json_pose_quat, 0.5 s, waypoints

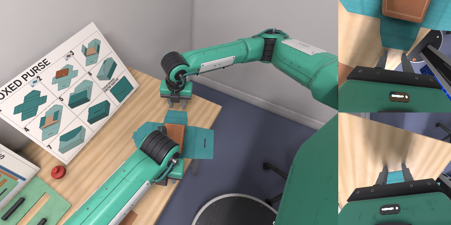R 524 -259 18, 1 -3 -100, -92 -39 1, 40. L 410 7 18, -1 3 -100, -92 -38 0, 40. Base. Camera 275 134 645, 34 -46 -82, -85 -52 -6
{"right": {"position": [0.524, -0.259, 0.018], "rotation": [0.012, 0.834, -0.551, 0.013], "gripper": 0.040}, "left": {"position": [0.410, 0.007, 0.018], "rotation": [0.009, -0.832, 0.555, 0.013], "gripper": 0.040}, "base": [0.000, 0.000, 0.000]}

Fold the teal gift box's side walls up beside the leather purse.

{"right": {"position": [0.521, -0.257, 0.009], "rotation": [0.008, 0.834, -0.551, 0.016]}, "left": {"position": [0.411, 0.003, 0.010]}}
